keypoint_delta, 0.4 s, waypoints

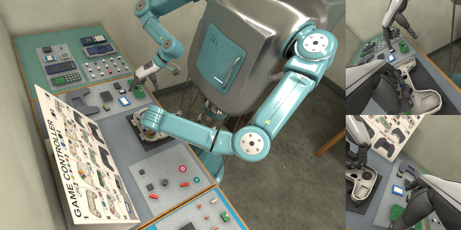R -22 687 718, 0 100 -1, -97 0 -23, 72, tips 15 -12 123, 15 105 124, 6 44 74. L 23 723 542, 25 96 10, 60 -8 -79, 7, tips 17 -30 107, 18 -62 108, 6 -43 70. Base. Camera 756, 12 76 64, 99 -15 0

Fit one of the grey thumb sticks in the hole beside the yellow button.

R500500500t500500500i500500500m500500500 L499502499497501504502500497t500499499i500502499m500500501 B500500500
